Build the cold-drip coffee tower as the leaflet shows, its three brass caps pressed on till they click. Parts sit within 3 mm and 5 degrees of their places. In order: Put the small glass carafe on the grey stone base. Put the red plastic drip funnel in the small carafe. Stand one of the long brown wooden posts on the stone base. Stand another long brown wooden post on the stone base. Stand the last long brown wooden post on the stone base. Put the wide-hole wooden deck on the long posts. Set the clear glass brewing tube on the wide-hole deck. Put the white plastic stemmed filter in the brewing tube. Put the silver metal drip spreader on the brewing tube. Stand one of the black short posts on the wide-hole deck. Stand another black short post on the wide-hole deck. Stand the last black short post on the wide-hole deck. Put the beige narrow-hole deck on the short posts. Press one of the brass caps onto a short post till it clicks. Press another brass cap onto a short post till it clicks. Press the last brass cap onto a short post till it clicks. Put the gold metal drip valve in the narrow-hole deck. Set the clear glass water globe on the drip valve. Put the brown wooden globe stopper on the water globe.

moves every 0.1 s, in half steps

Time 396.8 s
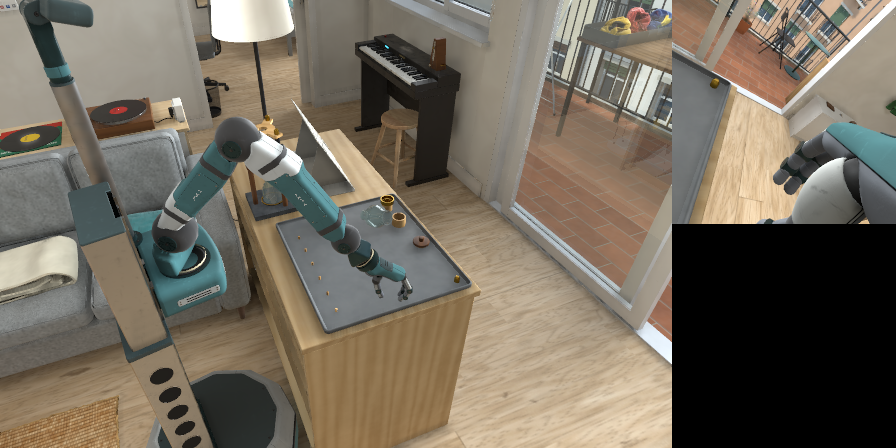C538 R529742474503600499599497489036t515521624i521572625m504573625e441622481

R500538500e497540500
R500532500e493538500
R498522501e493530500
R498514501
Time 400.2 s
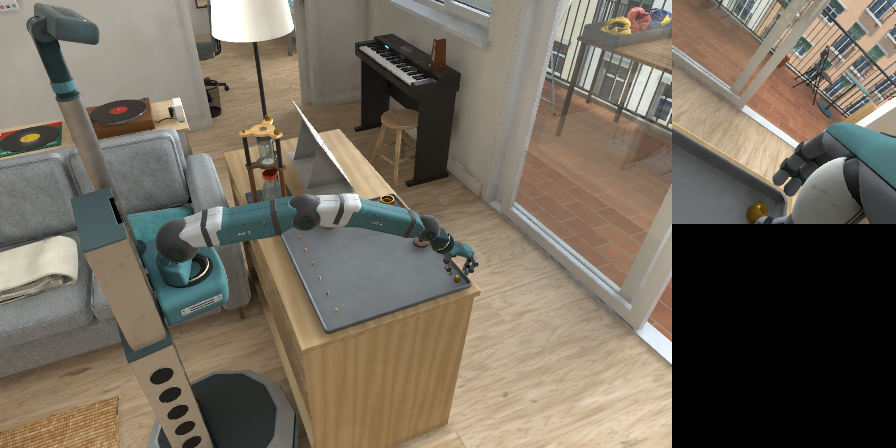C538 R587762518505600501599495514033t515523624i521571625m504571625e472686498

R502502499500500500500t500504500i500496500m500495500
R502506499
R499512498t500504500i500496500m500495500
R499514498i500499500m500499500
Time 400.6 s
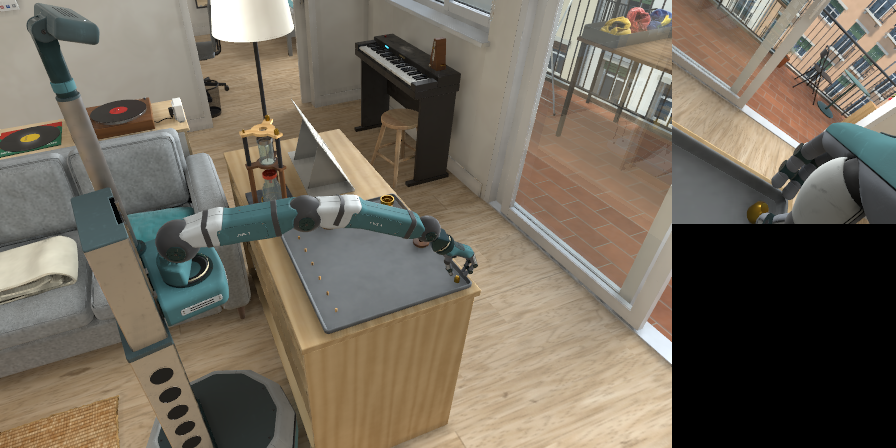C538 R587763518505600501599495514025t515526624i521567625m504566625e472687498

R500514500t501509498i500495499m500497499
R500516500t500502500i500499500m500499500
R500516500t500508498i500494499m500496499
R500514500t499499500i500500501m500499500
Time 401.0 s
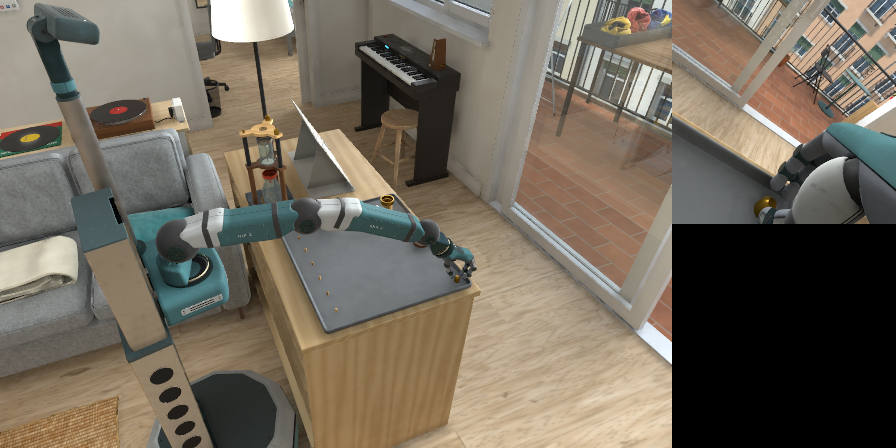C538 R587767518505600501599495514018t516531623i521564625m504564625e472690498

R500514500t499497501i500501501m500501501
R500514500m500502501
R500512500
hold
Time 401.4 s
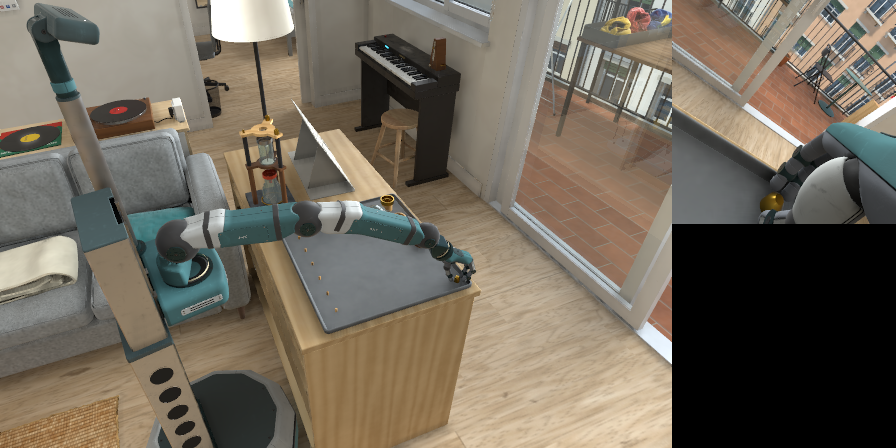C538 R587769518505600501599495514021t515529624i521565626m504565626e473692498

hold
hold
Rt500506500i500494500m500494500
hold
Ri500493500m500494500
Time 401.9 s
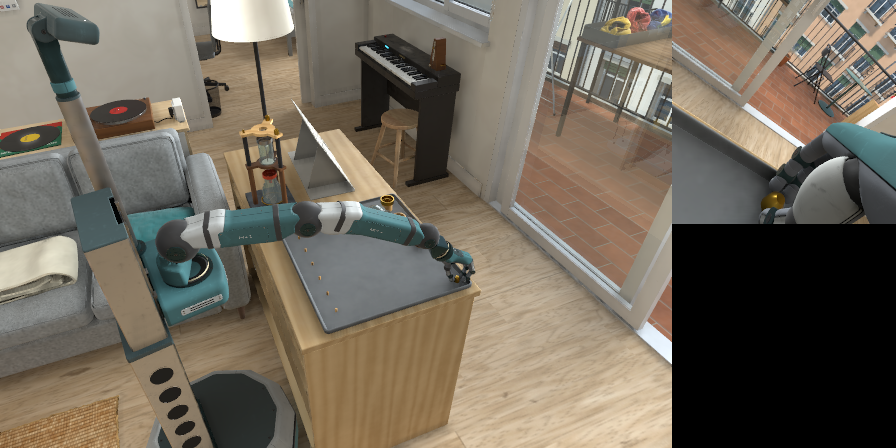C538 R587770518505600501599495514014t515532625i521561626m504561626e473692498

Rt501500500i500497500m500494500
Ri500498499m500494500
Rm500496500
Rt500507498i500494498m500500499
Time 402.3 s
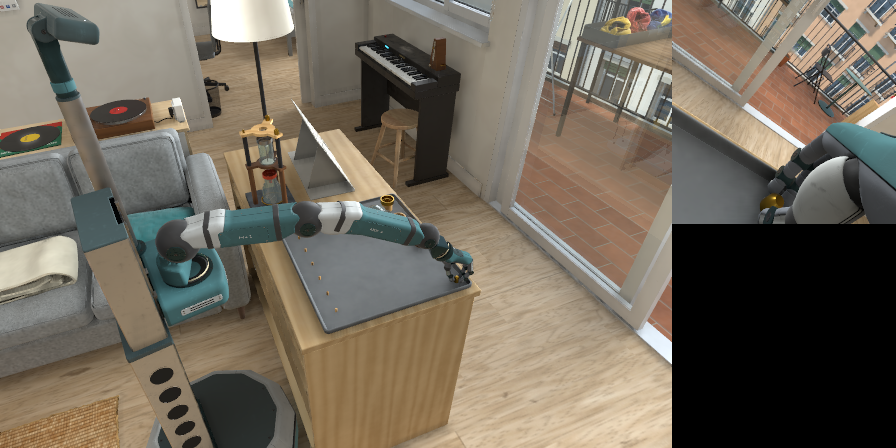C538 R587770518505600501599495514012t515531625i521560626m504556626e473692498

Rt500513497i500492498m500500498
Rt500512497
R500496500m501498499
R497488500m501497499
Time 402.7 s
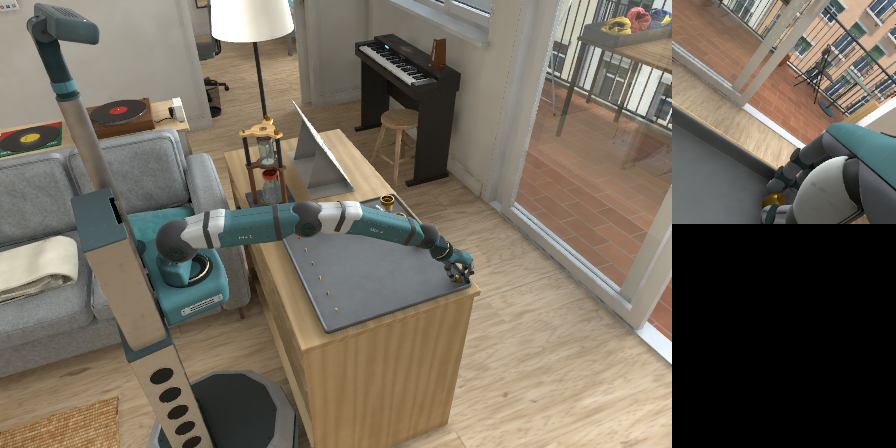C538 R587769518505600501599495514009t515534624i522559626m504557625e473692498

R497482500
R499478498i499492497m500496498
R500480500
R500480500
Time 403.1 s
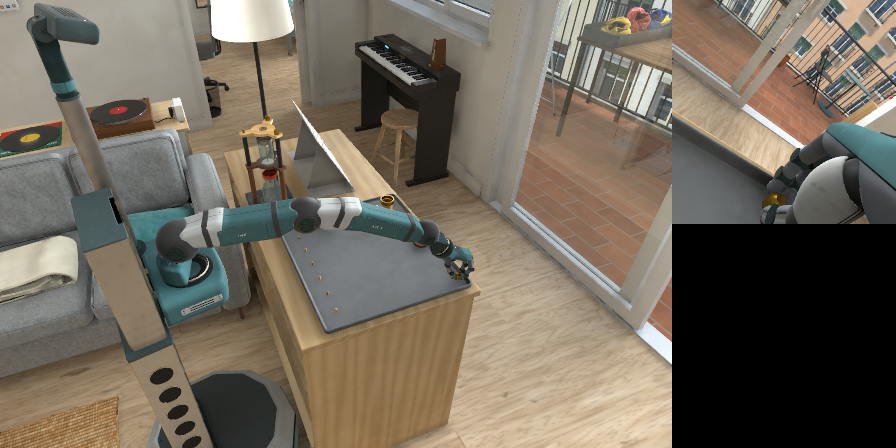C538 R586766518505600501599495514009t515533624i522558626m504557625e472688498

R500484500t502510497
Rt502511497
hold
hold
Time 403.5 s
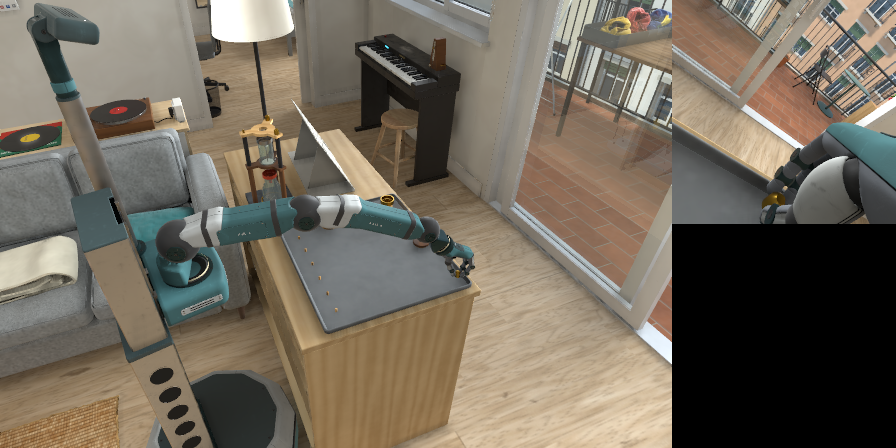C538 R587764518505600501599495514009t515533624i522558626m504557625e472687498

R493488500
R487474499i499492498
R480460499t501512496
R471456501i499491497
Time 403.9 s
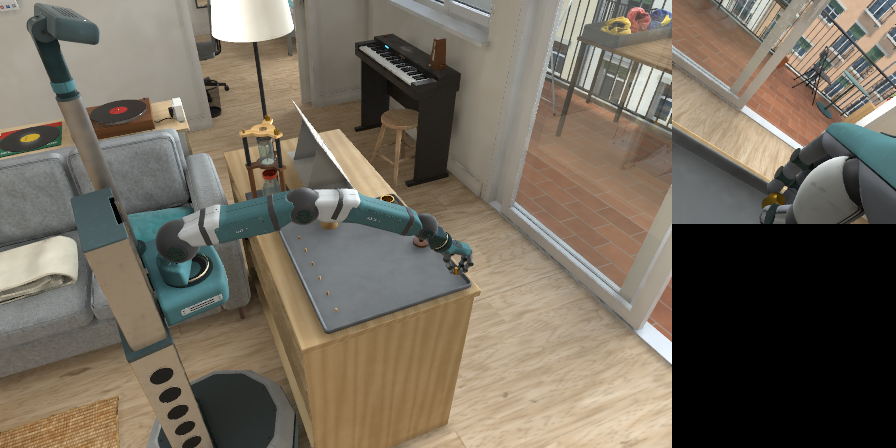C538 R584759518505600501599495514009t515534624i522558626m504557625e471679498

R455450509500498500500
R441448517500496500500
R426450527498494501500
R418458533500492503500
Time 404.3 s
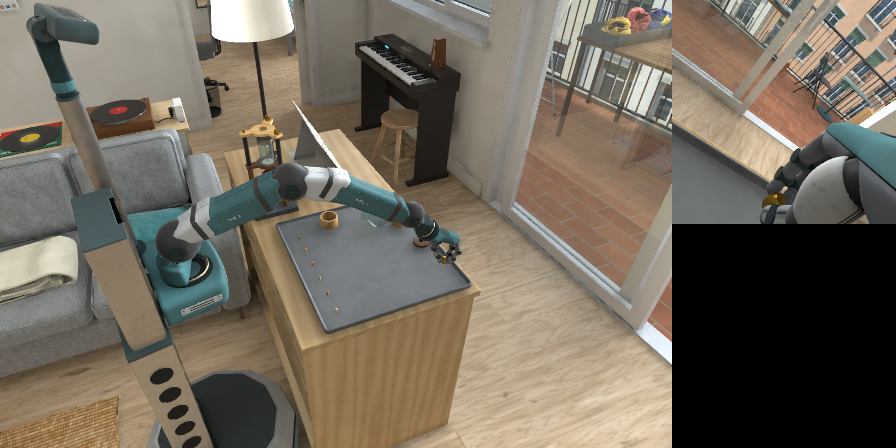C538 R573749521506600501598494517009t515534624i522558626m504557625e464660499

R415460535500492503500
R416462537501492502500
R418462536501492502500
R419462537500490503500
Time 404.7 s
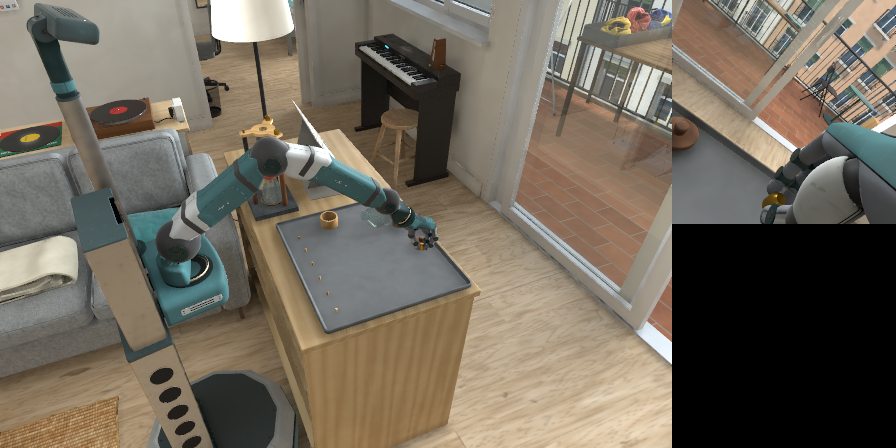C538 R556741528506600501597494522009t515534624i522558626m504557625e452643501

R419462537500490503500
R417462538500490503500
R413460536500490500500
R412460535500488500500
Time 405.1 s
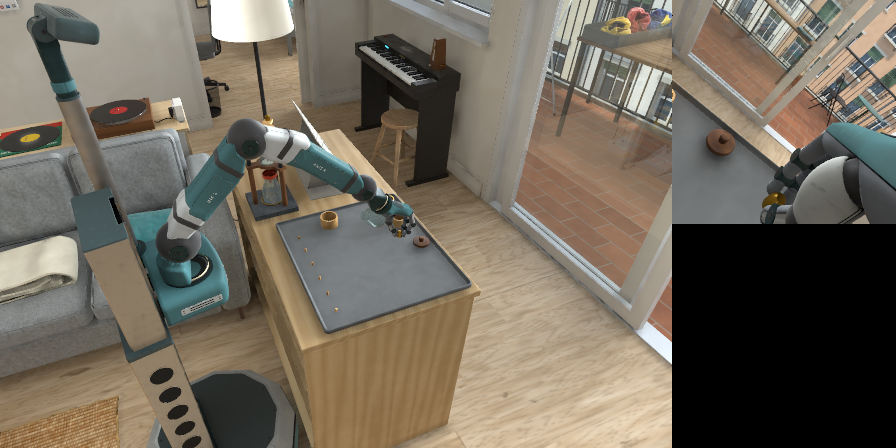C538 R539733535506600501596494529008t515534624i522558626m504557625e440632502

R413460536500488503500
R414460541500488503500
R414462541500488503500
R413464539501486502500
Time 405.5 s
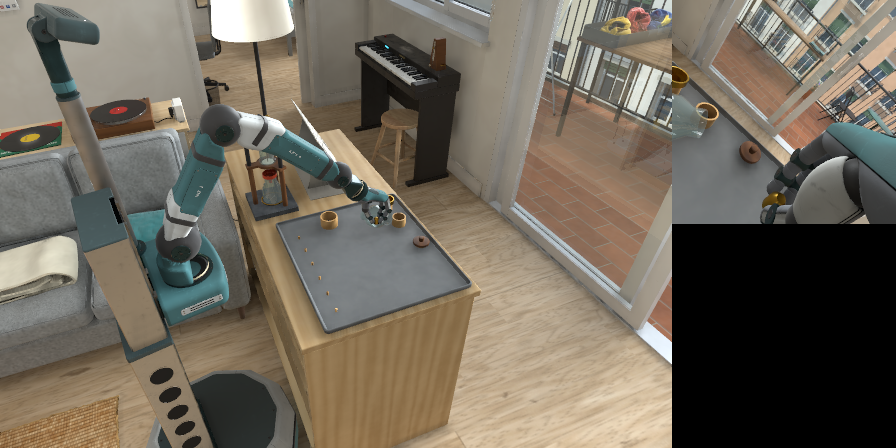C538 R521725543505600502593495537008t515534624i522558626m504557625e426623501

R413464539501486502500
R415464540501486502500
R415462540500484503500
R414462541500484503500
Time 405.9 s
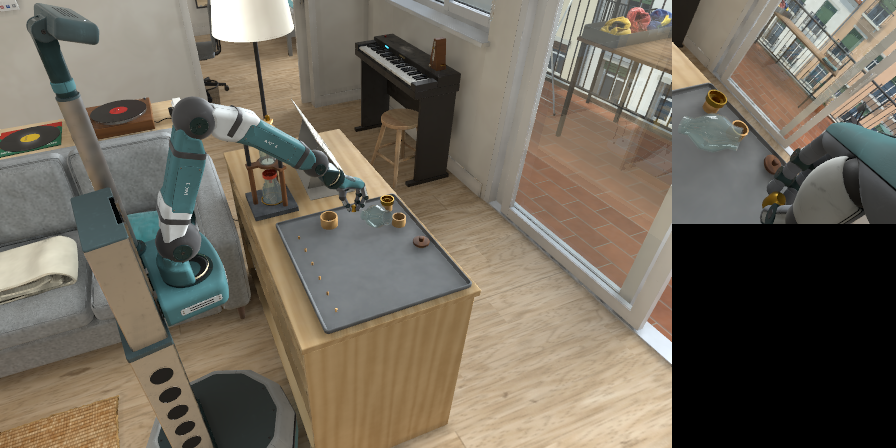C538 R503718550505600502589494546008t515534624i522558626m504557625e412617499

R412462542501484502500
R415462542501482502500
R418462543498482501500
R418462547500480503500
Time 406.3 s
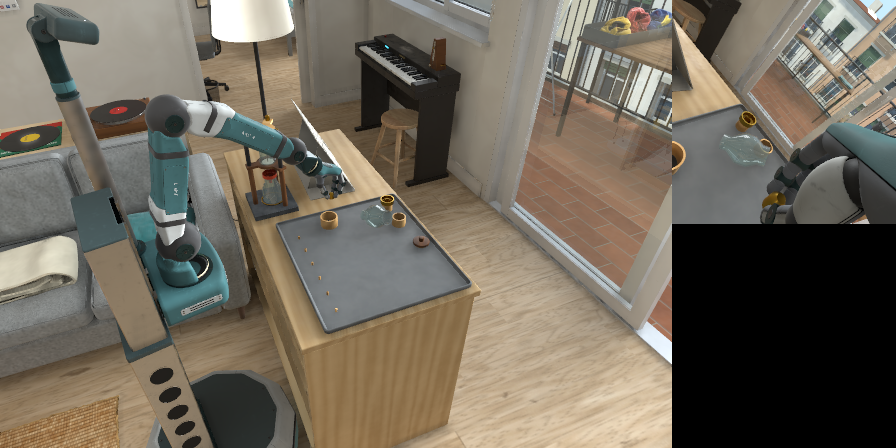C538 R486710557505600503582495557008t515534624i522558626m504557625e399614494

R418462550501480502500
R419460552501478502500
R418460554501478502500
R419460559501478502500
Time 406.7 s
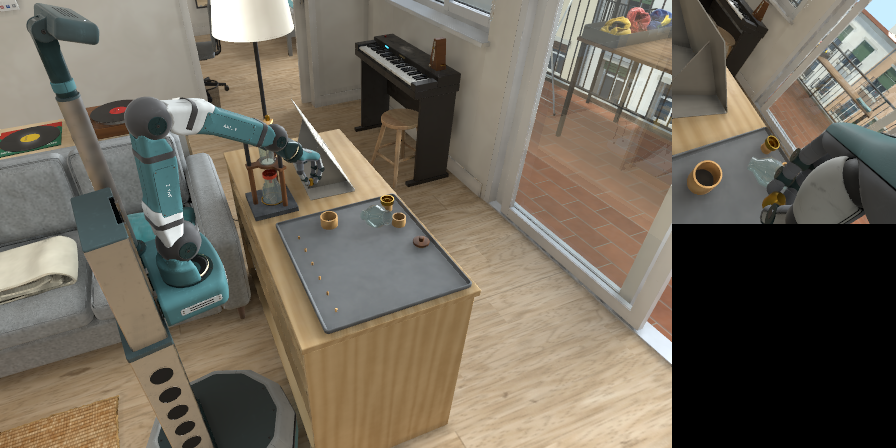C538 R470703567504600503573495568008t515534624i522558626m504557625e391613489

R423460564501476502500
R425462564500476503500
R428464565500476503500
R429464566501476502500
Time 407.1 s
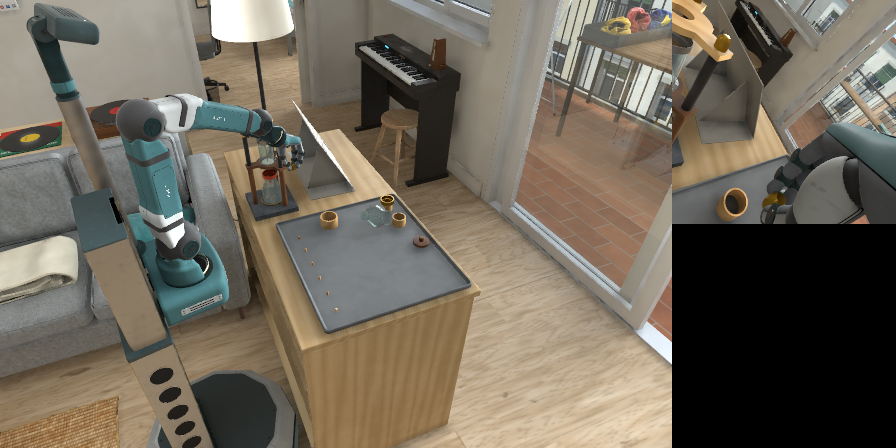C538 R456695578503600503561495579008t515534624i522558626m504557625e388613486

R428464568501476502500
R428462568501478502500
R429460569501478502500
R430458571501478502500
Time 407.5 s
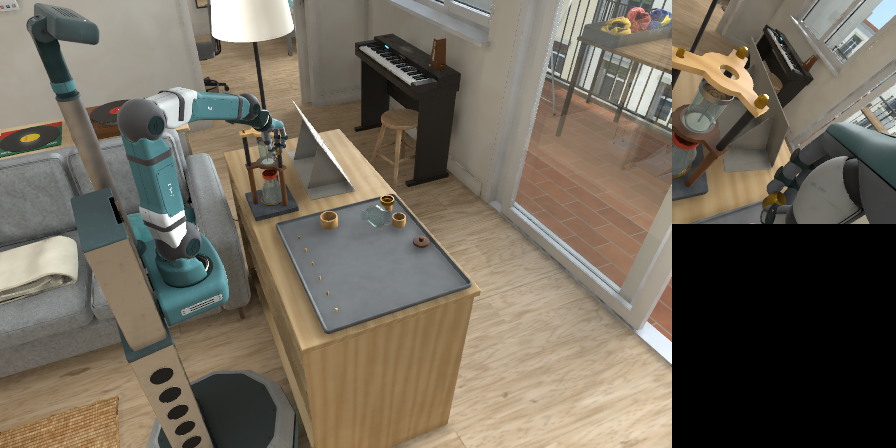C538 R442688591503600504548495588008t515534624i522558626m504557625e389613487

R427458570501478502500
R427460570501478502500
R426462569501480502500
R429462569501480502500
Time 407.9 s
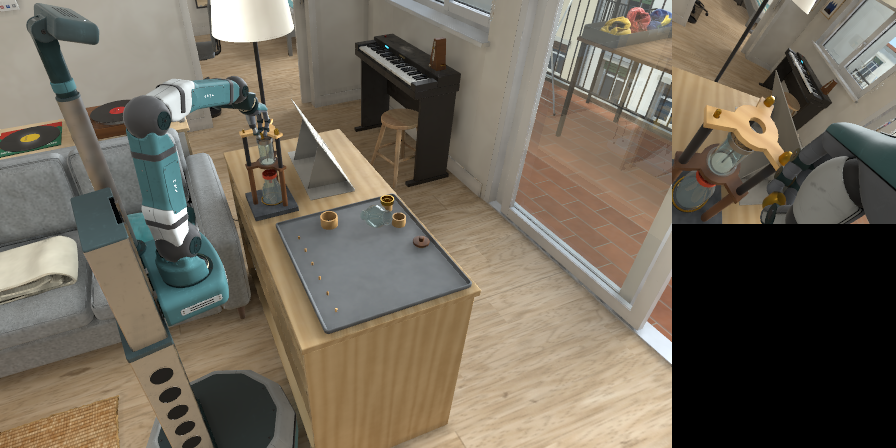C538 R428680605502600504534495594008t515534624i522558626m504557625e390613492

R429464569501482502500
R430470568501482502500
R437492563500484500500
R446514559500486500500t502512497i499491497
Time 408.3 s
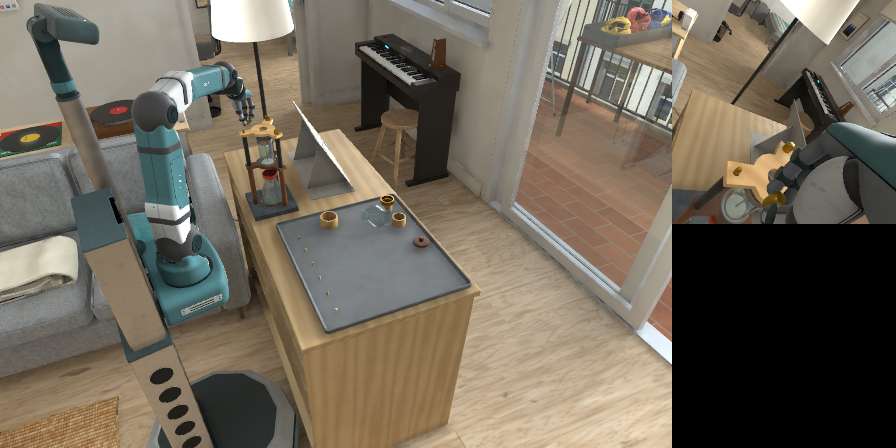C538 R416674618501600504522496597008t515534624i522558626m504557625e392614501

R461526549501490502500
R472526537503494500500
R479520527503496500500
R485514518
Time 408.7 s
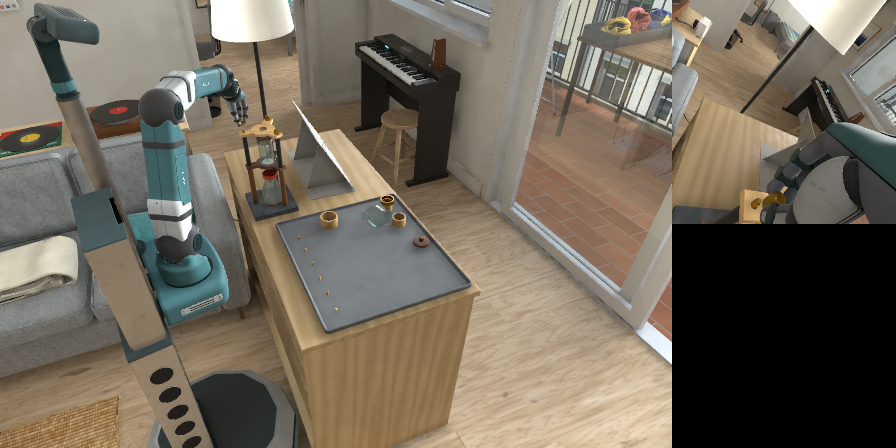C538 R409680626501600505517495598008t515534624i522558626m504557625e392616509

R492508510
hold
hold
hold
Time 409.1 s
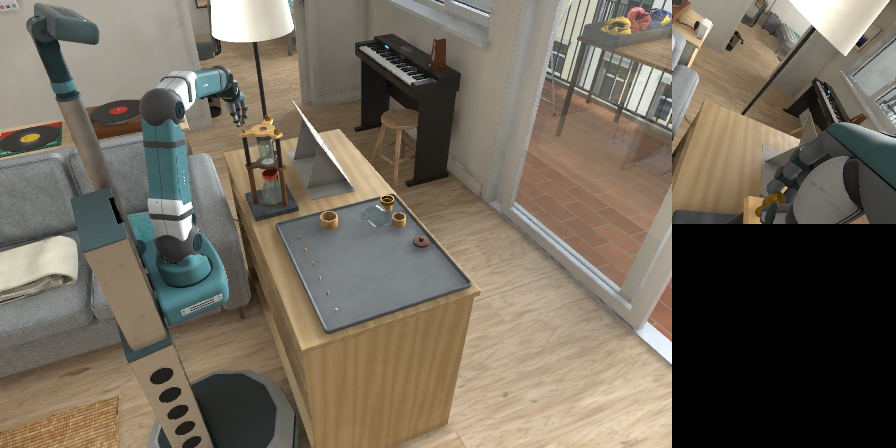C538 R409681628501600505517495598008t515534624i522558626m504557625e392616510

R500504503
R501508504
R503510505
R505512504
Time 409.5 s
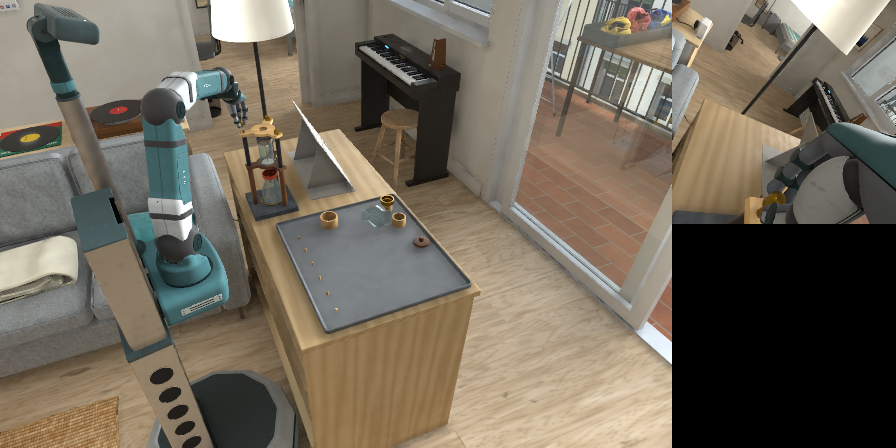C538 R409682629501600505517495598008t515534624i522558626m504557625e392616511

R505512504
R505510504
hold
hold
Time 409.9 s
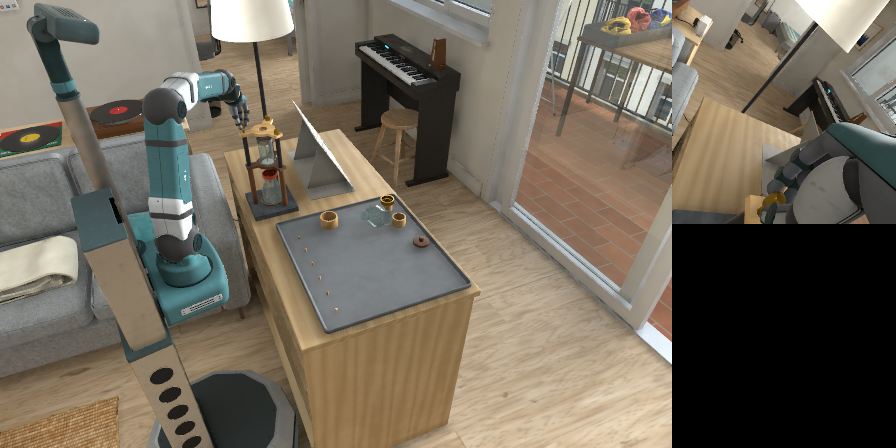C538 R410684629501600505517495598008t515534624i522558626m504557625e393617512

hold
R500500500
hold
R500500500501502502500
R500500500500504503500
R500502500501504504500
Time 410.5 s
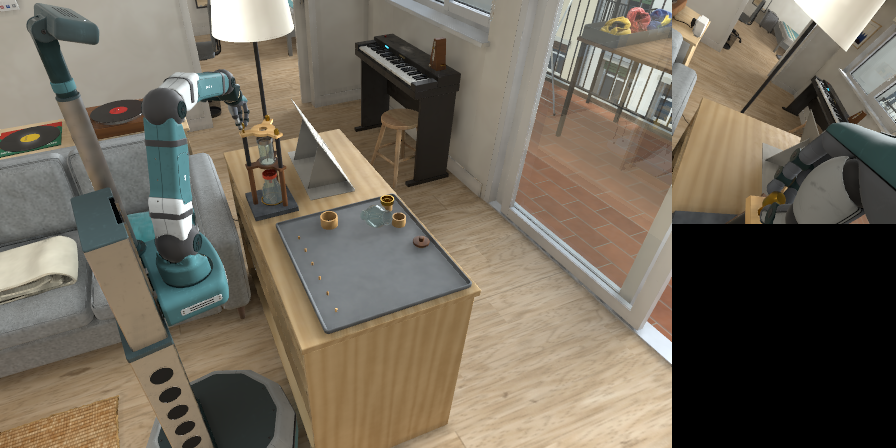C538 R410684629500600505519495598008t515534624i522558626m504557625e393617512

R501502502501506504500
R503504500
R502504499501502502500
R500506500501502502500
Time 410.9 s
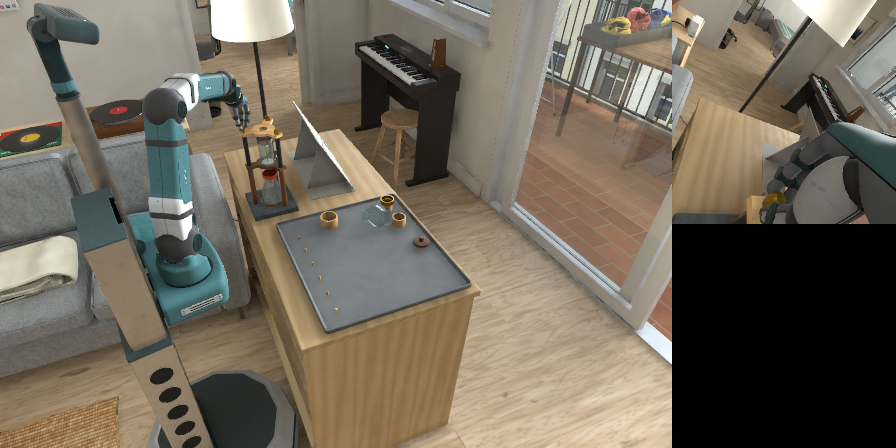C538 R410685630498600506522495598008t515534624i522558626m504557625e393617512

R500506500
R500508500
R502508499
R500506500
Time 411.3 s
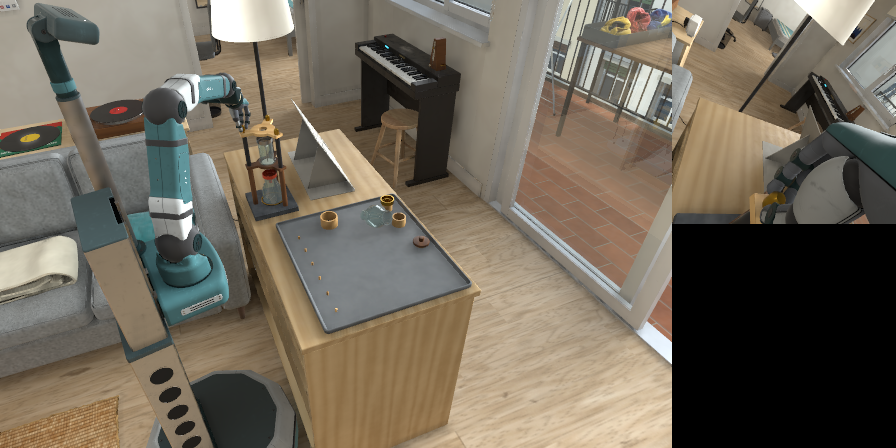C538 R410687630498600506522495597008t515534624i522558626m504557625e393617512

R500506500
R499508498
R499506498
hold
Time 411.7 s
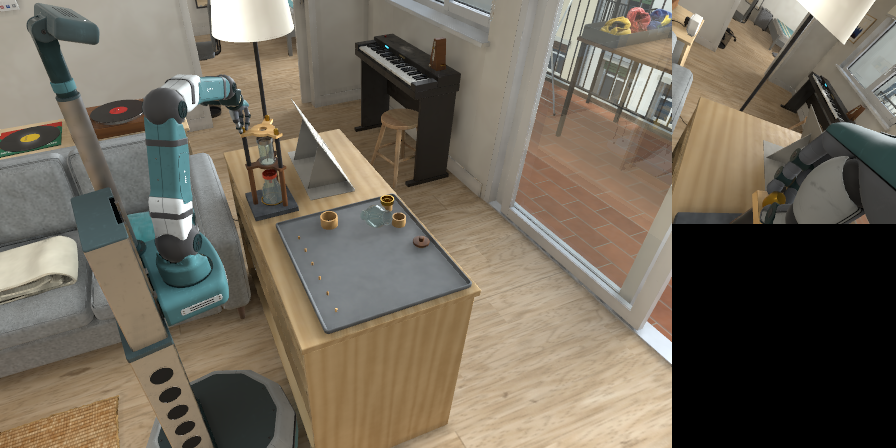C538 R409688630498600506522495597008t515534624i522558626m504557625e393617513

R500500500
Rt501512496m500498500
hold
Rt502515495i498488496m501496499
R500502500t503522491i498483493m501493497
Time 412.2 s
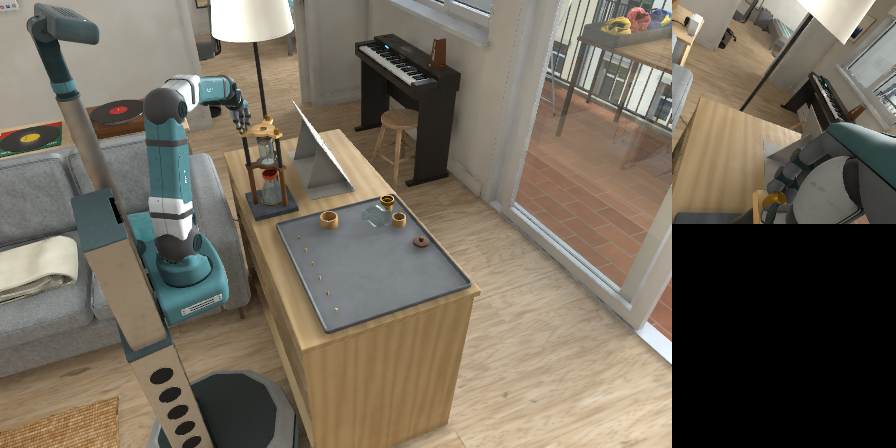C538 R409688630498600506522495597008t515535624i522558626m504557626e393617513

R500504500t503524490i498482492m501492496
R503506500
R503508500
R500508500
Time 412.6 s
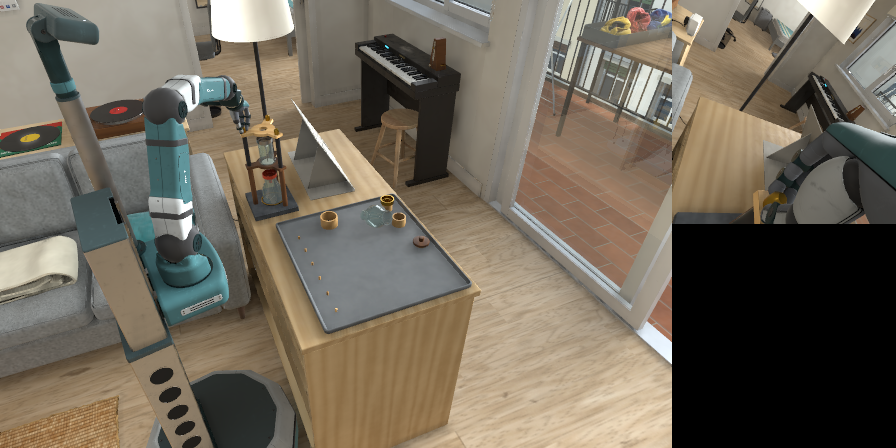C538 R410689630498600506522494597007t515535624i520558626m504557625e393617513

R500508500
R500508500
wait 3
R498506501
R498504501
R500502500
R499500498
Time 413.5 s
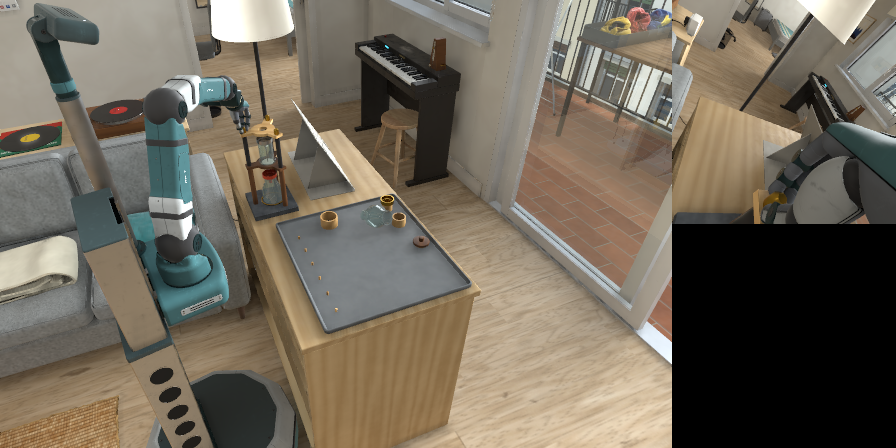C538 R410689630498600506522494597007t515535624i520558626m504557625e393617513

R499498498
hold
R500498500
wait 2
R500496500
R500494500
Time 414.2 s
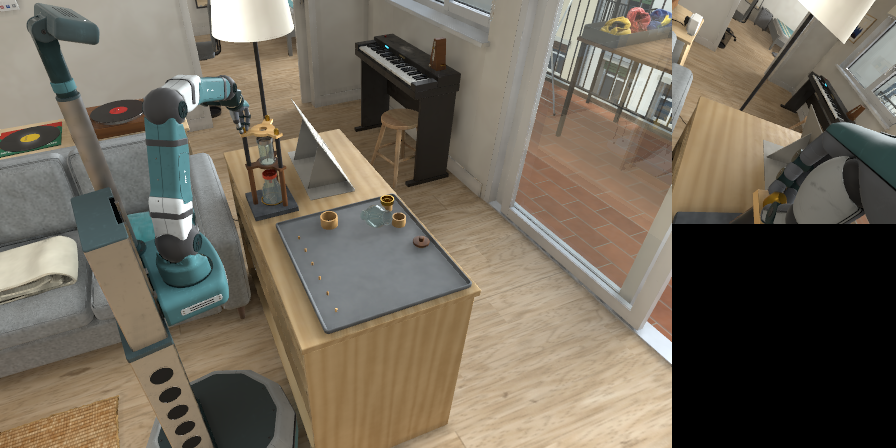C538 R410688630498600506522495597007t515535624i520558626m504557625e393617513

Rt501524490
hold
hold
R500500500
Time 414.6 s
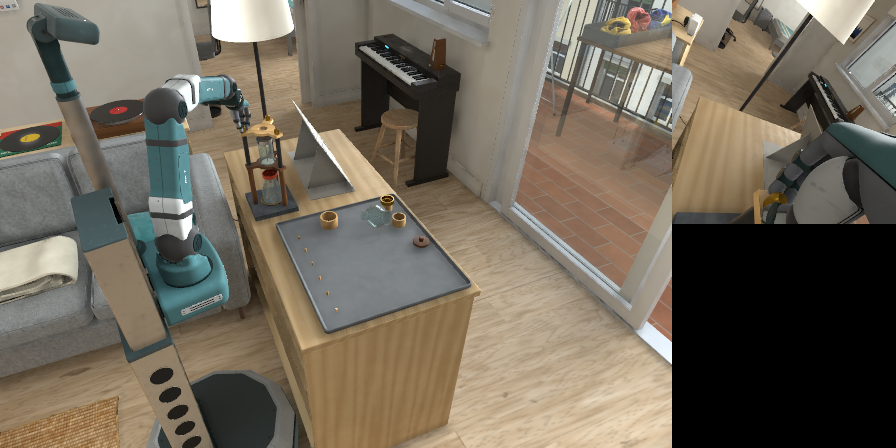C538 R410688630498600506522495597007t514535624i520558626m504557625e393617513

R500502500
R500504500
hold
R499502498
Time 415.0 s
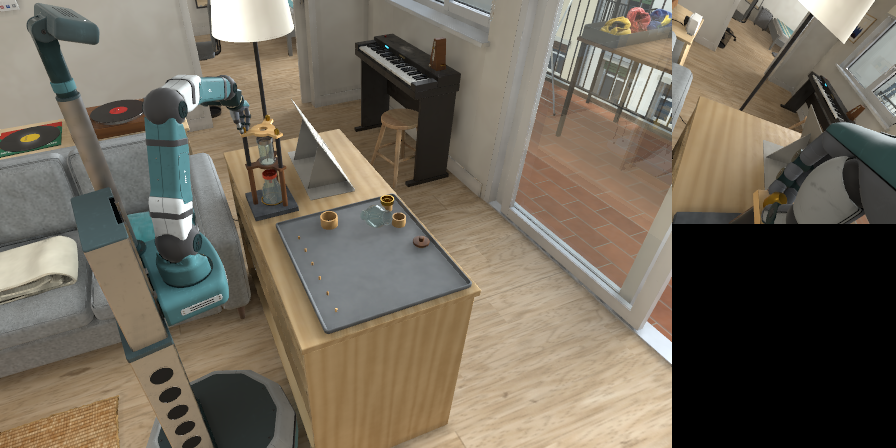C538 R410688630498600506522495597007t514535624i520558626m504557625e393617513

hold
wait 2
Rt501512496i500491497m500496498
Rt501500500i500499500m500499500
Rt500498500i500502500m500502500
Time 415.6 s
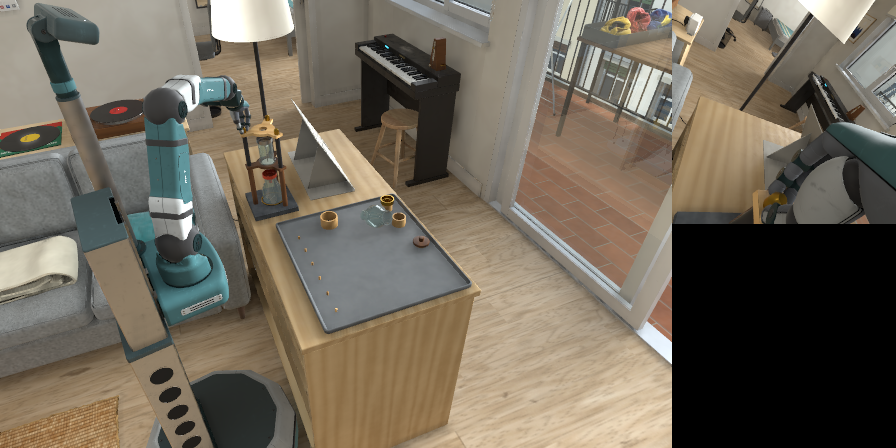C538 R410688630498600506522494597009t514534624i520558626m504557625e393617513

Rt500496500i499504500m500505500
Rt500496500i500506500m500507500
Rt500496500i501505500m500507500
R500500500t501499500m500503500
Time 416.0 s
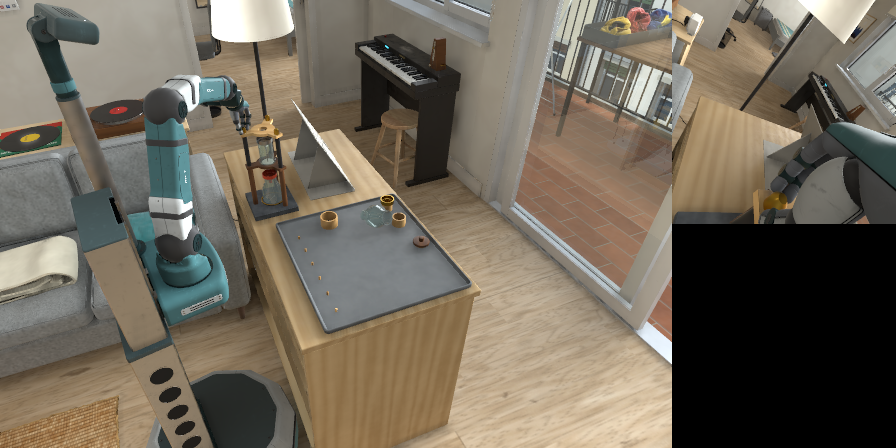C538 R410689630498600506522495597019t514530624i520564626m504564626e393617513

Ri501500500
R500498500t501499500i501501500m500501500
R500496500t500499500m500501500
R500492500t500496500i500503500m500503500
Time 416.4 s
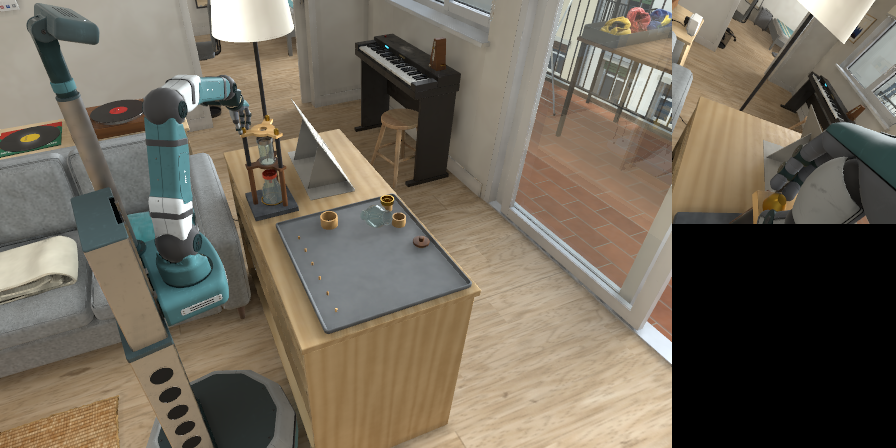C538 R410688630498600506522495597022t515529624i521566626m504566626e393617513

R500488500
R500484500t500495500i500504500m500504500
R500480500
R500474500t500496500i500504500m500504500
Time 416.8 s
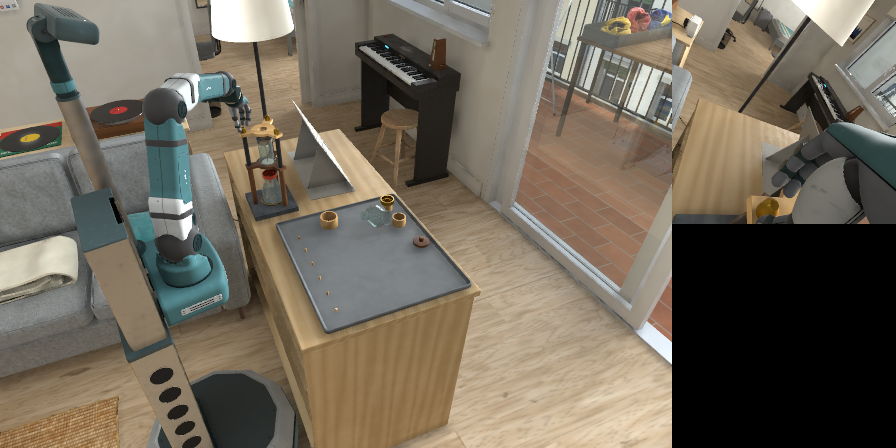C538 R410684630498600506522495597031t515524624i521569626m504570626e393617512

R500470500m500503500
R499468498
R502466499
R502472499
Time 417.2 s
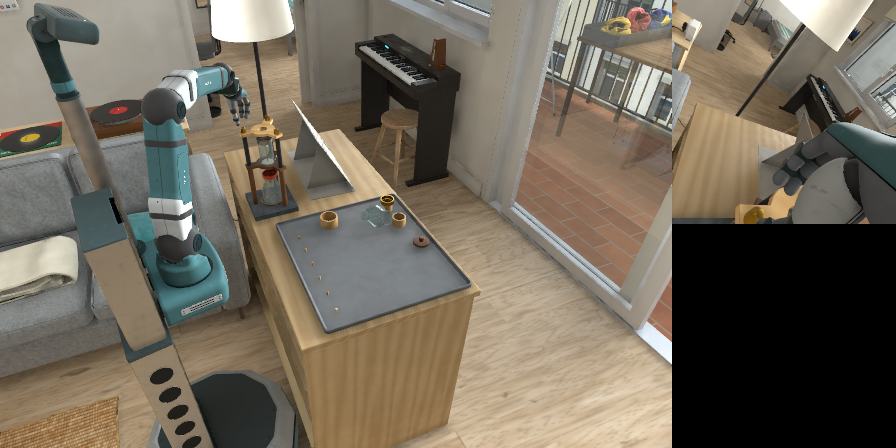C538 R410678630498600506522495597035t515522624i521572626m504572626e393616511

hold
hold
hold
R510500493500502500500
R519502485
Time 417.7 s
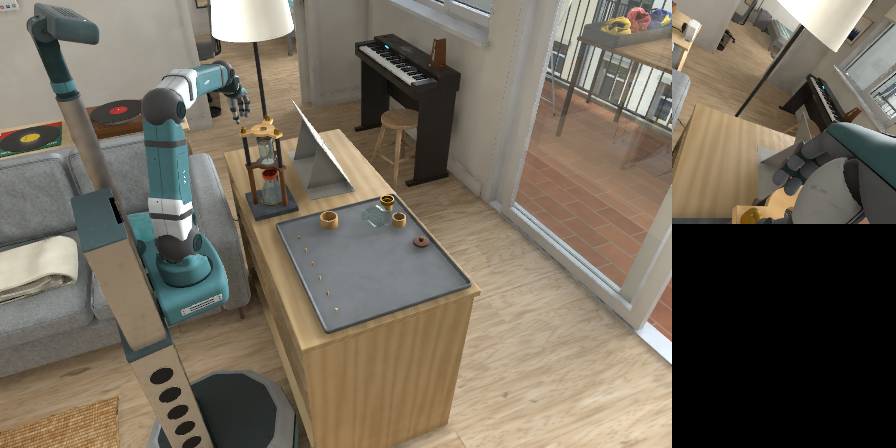C538 R410677629498600506522495597035t515522624i521572626m504572626e393616510

R531502471497504500500
R540502460496506498500t500499500i500501499
R552500449494510499500
R564498441494512499500t500497500i500503500m500503500
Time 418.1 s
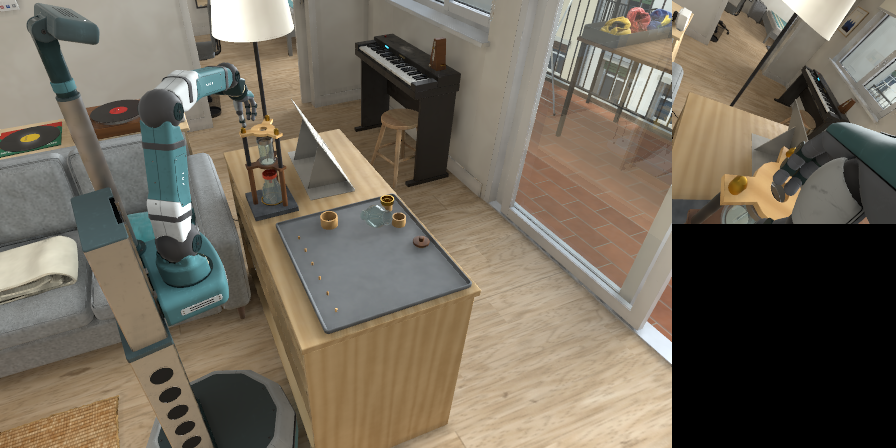C538 R418678622499600504527497596036t515521624i521572625m504572626e393615505

R577502436494516499500
R591512439494518499500t500496500i500504500m500504499
R604522450494520499500m500503500
R611530464496522498500t500496500i500504500m500504500
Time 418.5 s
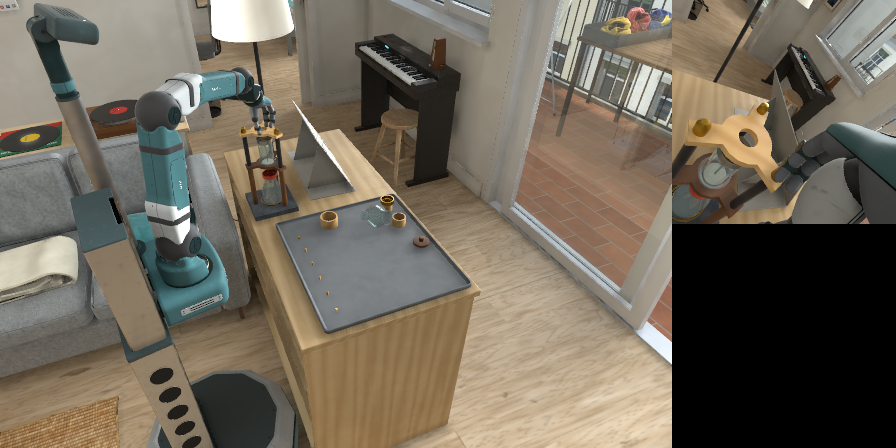C538 R435679610500600501539499592043t515518624i521576625m504576625e394614500

R612538478497522500500
R613542487499522498500t500495500i500504500m500504500
R614542491500520500500
R614542491500520500500t501495500i500504500m500504500
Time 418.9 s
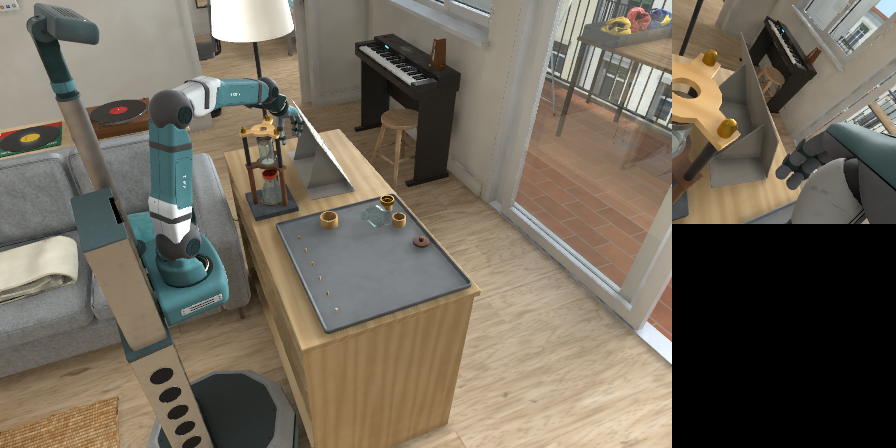C538 R457688606499600500552501585052t515513624i521580625m504580625e400616506

R614542491502518499500i500503500
R615542493500518497500t500496500i500504500m500504500
R616542492500518497500t500497500i500503500
R616544495500516500500t500496500i500504500m500505500
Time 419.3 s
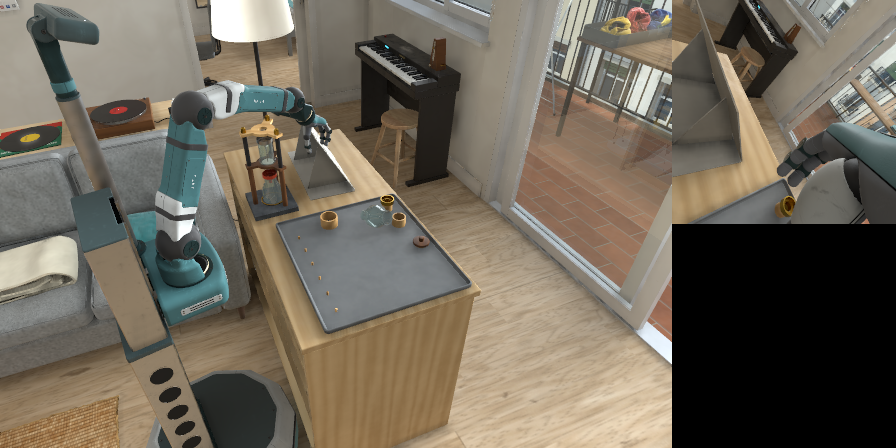C538 R479696605499600500563501578060t515509624i521584625m504584625e410620514

R614550496500516500500i500503500
R612554500500514497500t500496500i500504500m500504500
R606558509500512497500i500503500
R602562517500510497500t500495500i500505500m500504500
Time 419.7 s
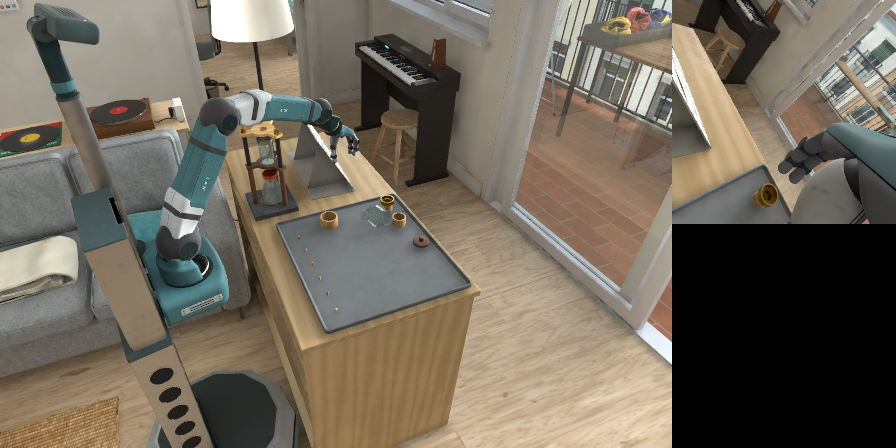C538 R501706605499600499571501571068t515505624i521588625m504589625e424629522

R596568526502508499500i500503500
R592570531502506499500t500496500i500504500m501504500
R589572533500506497500
R584574534
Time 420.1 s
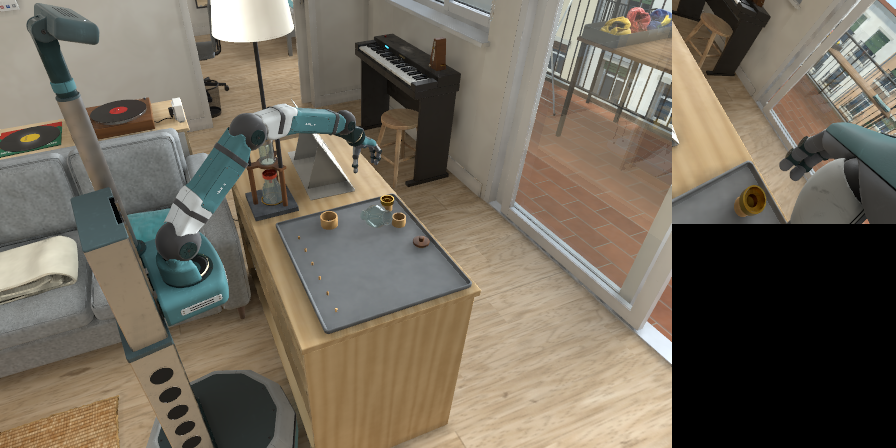C538 R520720611499600499574501567077t515501624i521593625m504593625e438645532

R582578533502504499500
R577582529502504499500
R563584524502504499500
R545582520
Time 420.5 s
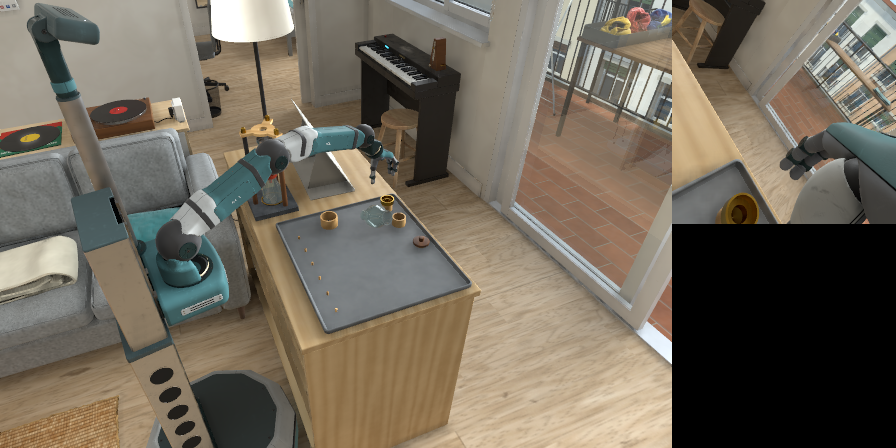C538 R535736617499600499576502565078t515501624i521593625m505593625e449669539

R529572514
R516562509
R509548506
R505536504502500499500
